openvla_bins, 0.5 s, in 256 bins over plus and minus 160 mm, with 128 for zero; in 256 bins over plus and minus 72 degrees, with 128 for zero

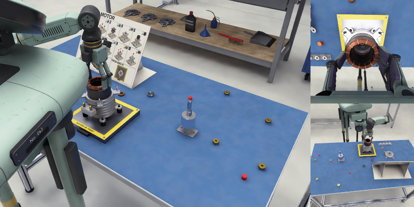R -219 -86 1119, 0 80 60, 82 34 -45, 78. Base. Camera 796, 0 -79 -61

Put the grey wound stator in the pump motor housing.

128 136 134 128 128 128 141 128 128 128
